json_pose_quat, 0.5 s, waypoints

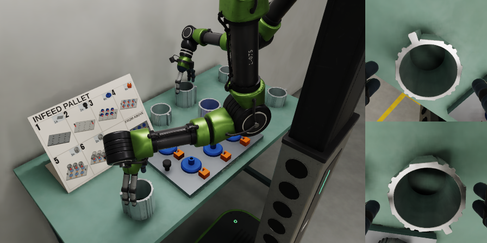R 572 -181 109, 0 0 -100, 22 -98 0, 114, tips 0 -66 145, 12 65 147, -12 65 147. L 253 387 130, 0 0 -100, 52 -85 0, 113, tips 0 66 145, 12 -65 146, -12 -64 147. Base. Camera -265 731 864, 53 -57 -62, -73 -68 0
{"right": {"position": [0.572, -0.181, 0.109], "rotation": [0.001, 0.994, 0.111, -0.001], "gripper": 0.114, "thumb": [0.000, -0.066, 0.145], "index": [0.012, 0.065, 0.147], "middle": [-0.012, 0.065, 0.147]}, "left": {"position": [0.253, 0.387, 0.130], "rotation": [0.000, -0.962, -0.271, 0.001], "gripper": 0.113, "thumb": [0.000, 0.066, 0.145], "index": [0.012, -0.065, 0.146], "middle": [-0.012, -0.064, 0.147]}, "base": [0.000, 0.000, 0.000]}

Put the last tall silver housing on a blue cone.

{"right": {"position": [0.571, -0.181, 0.086], "rotation": [0.001, 0.994, 0.111, 0.000], "thumb": [0.000, -0.067, 0.145]}, "left": {"gripper": 0.114, "index": [0.012, -0.064, 0.146], "middle": [-0.012, -0.065, 0.147]}}
